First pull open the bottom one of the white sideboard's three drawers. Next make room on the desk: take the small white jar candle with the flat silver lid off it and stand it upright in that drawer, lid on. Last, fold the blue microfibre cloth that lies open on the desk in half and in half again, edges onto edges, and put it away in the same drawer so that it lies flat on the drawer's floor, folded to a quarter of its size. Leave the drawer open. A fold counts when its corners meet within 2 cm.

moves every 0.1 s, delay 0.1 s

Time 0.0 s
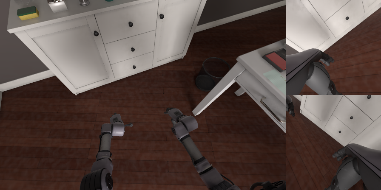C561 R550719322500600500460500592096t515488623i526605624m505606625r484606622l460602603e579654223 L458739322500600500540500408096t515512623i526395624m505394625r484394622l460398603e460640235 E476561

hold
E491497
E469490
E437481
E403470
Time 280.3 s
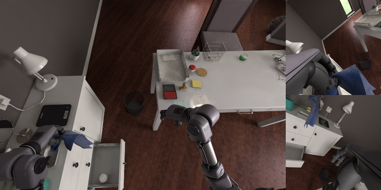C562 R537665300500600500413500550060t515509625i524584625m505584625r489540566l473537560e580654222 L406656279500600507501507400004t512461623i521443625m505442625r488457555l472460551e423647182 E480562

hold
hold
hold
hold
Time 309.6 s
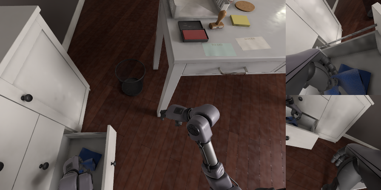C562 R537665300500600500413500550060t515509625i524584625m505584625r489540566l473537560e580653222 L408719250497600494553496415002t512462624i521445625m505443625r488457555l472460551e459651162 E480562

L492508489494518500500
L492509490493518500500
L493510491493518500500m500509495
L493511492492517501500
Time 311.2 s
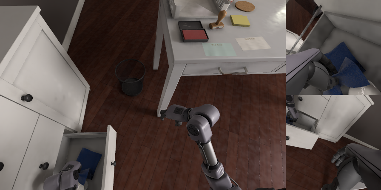C562 R537665300500600500413500550060t515509625i524584625m505584625r489540566l473537560e580654222 L398732238479592467483463409002t515462624i521444625m505445625r488457555l472460551e442651168 E480562

hold
L500503502498501501500
L502506505495502502500
L504511510492503503500
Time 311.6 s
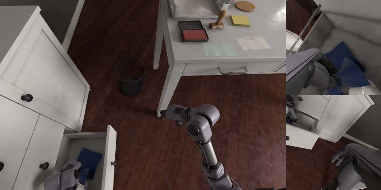C562 R537665300500600500413500550060t515509625i524584625m505584625r489540566l473537560e580653222 L398733238478591465483461410002t515462624i521444625m505445625r488457555l472460551e442651169 E480562

L506514515490504503500
L506516517489504503500
L506516517490504503500
L506514516493503503500
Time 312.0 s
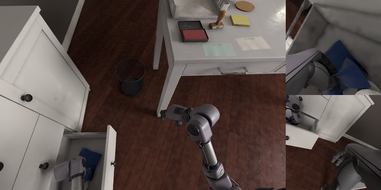C562 R537665300500600500413500550060t515509625i524584625m505584625r489540566l473537560e580654222 L400738242473585455480450416002t515462624i521444625m505445625r488457555l472460551e446654182 E480562

L506512515496501502500
L505509511
L503506507499500500500
L501503503
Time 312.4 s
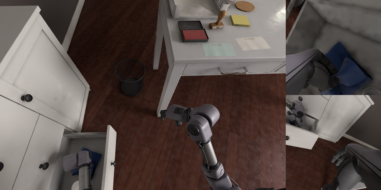C562 R537665300500600500413500550060t515509625i524584625m505584625r489540566l473537560e580654222 L403744248470581450480443420002t515462624i521445625m505445625r488457555l472460551e449654194 E480562

hold
hold
hold
hold
hold
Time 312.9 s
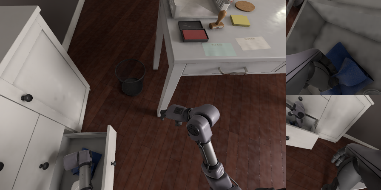C562 R537665300500600500413500550060t515509625i524584625m505584625r489540566l473537560e580654222 L403744249470581450480443420002t515462624i521445625m505445625r488457555l472460551e449654196 E480562

hold
L500503502
L501505503500500499500t503477490i499511495m500509495
L502508506t502489495i500502498m500500498r500501503l500501502
L502510507499500498500t500511500i501484501m500483501r500501505l501502505
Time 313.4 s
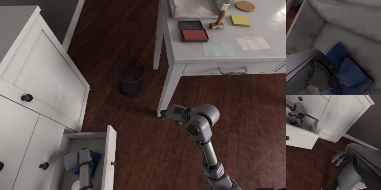C562 R537665300500600500413500550060t515509625i524584625m505584625r489540566l473537560e580654222 L403745250470581450480443420002t515462624i521445625m505446625r488457555l472460551e449654197 E480562

L502510507499500498500t500527501i502475501m500477501r500502509l501502506
L501506505t500531501i502478501m500479501r500502507l500502506
L501503502500500499500t500521500i501485499m500484500r500501505l500500504
Lt500508500
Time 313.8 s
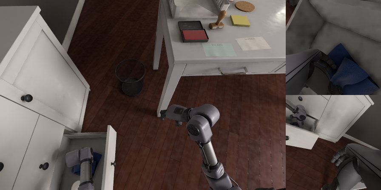C562 R537665300500600500413500550060t515509625i524584625m505584625r489540566l473537560e580654222 L403749252472581449478443421051t515487625i523420626m505422626r489460565l473463558e448653202 E480562

Lt500501500m500496500
L500499500i500499500
hold
hold
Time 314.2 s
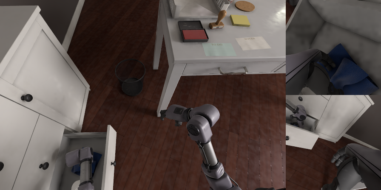C562 R537665300500600500413500550060t515509625i524584625m505584625r489540566l473537560e580654222 L404749252473582449478443421060t515491624i524416625m505416625r489460566l473462559e447653203 E480562

L500499500
hold
L499499499502500499500
L499499498504500498500
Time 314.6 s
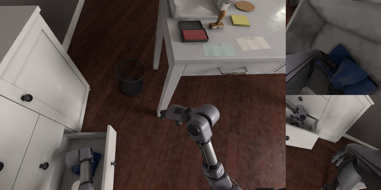C562 R537665300500600500413500550060t515509625i524584625m505584625r489540566l473537560e580654222 L404748252473582449478443421060t515491624i524415625m505416625r489460566l473462559e447653202 E480562

L498499495508501497500
L498499493512501495500
L497499491516501493500
L497499491518502492500
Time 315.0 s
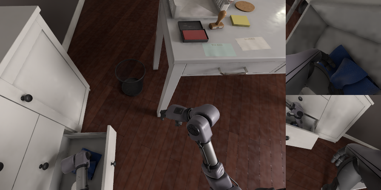C562 R537665300500600500413500550060t515509625i524584625m505584625r489540566l473537560e580654222 L403748251477589461474456414060t515491624i524416625m505416625r489460566l473462559e446654195 E480562

L496499491518502492500
L496499493516501493500
L497499495513501494500
L499499497508501496500
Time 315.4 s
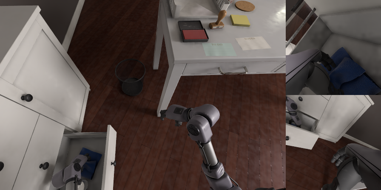C562 R537665300500600500413500550060t515509625i524584625m505584625r489540566l473537560e580653222 L402748249486598484469480407060t515491624i524416625m505416625r489460566l473462559e440653182 E480562

L500500499504500498500
L500500500502500499500
L500500500
hold
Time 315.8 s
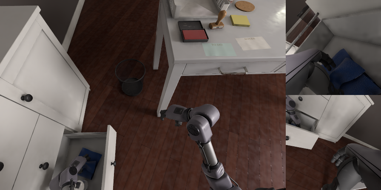C562 R537665300500600500413500550060t515509625i524584625m505584625r489540566l473537560e580654222 L402748248489599489468486406060t515491624i524416625m505416625r489460566l473462559e438652178 E480562

L500501500
L500503500502500499500
L501506501504500498500
L501510502507501497500
L501513505509501497500
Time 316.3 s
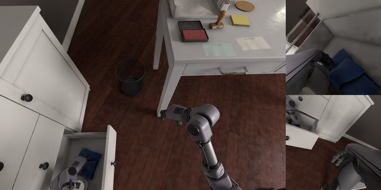C562 R537665300500600500413500550060t515509625i524584625m505584625r489540566l473537560e580654222 L402749248490599491467488406060t515491624i524416625m505416625r489460566l473462559e437652178 E480562

L502510510507500498500
L505505515504500499500
L508501520502500499500
L509498521
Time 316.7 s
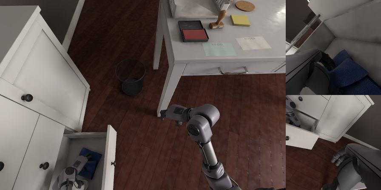C562 R537665300500600500413500550060t515509625i524584625m505584625r489540566l473537560e580654222 L403753252493600502466499406060t515491624i524416625m505416625r489460566l473462559e435652183 E480562

L508494522
L507490521
L506484518
L504479513500500501500
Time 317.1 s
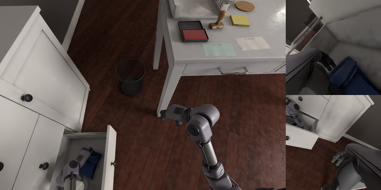C562 R537665300500600500413500550060t515509625i524584625m505584625r489540566l473537560e580654222 L407751261494600502466500406060t515491624i524416625m505416625r489460566l473462559e438653188 E480562

L502475504
L500474495501500501500
L496474487501500502500
L495476481501500503500
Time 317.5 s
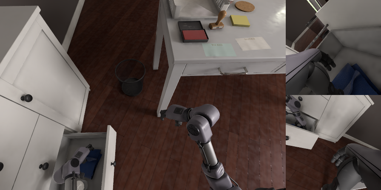C562 R537665300500600500413500550060t515509625i524584625m505584625r489540566l473537560e580654222 L408741264492600503466500406060t515491624i524416625m505416625r489460566l473462559e440653182 E480562

L495479476501500503500
L497482473501500503500
L497486472501500504500
L498488473502500504500
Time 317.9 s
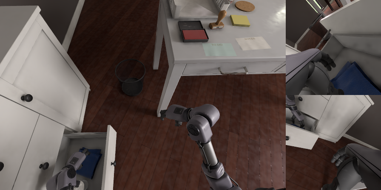C562 R537665300500600500413500550060t515509625i524584625m505584625r489540566l473537560e580653222 L406733256489599504466500406060t515491624i524416625m505416625r489460566l473462559e439651168 E480562

L499492479
L499494486501500501500
L499497494
hold
